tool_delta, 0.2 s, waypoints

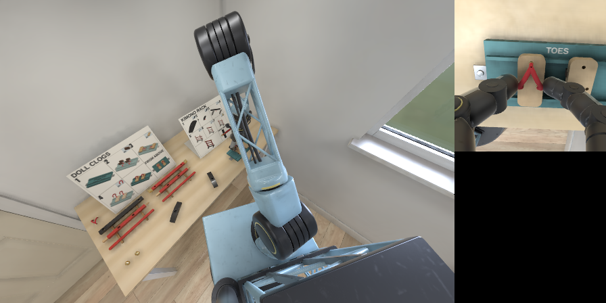R 66 843 652, -4 100 2, 66 1 75, 26, tips 0 -25 176, 30 107 171, 0 24 178, -30 106 171. Base. Camera 905, 0 81 59, 100 0 0

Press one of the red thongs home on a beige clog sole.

R499500501499500500486t500503499i500500500m500495499r500500500 B500500500
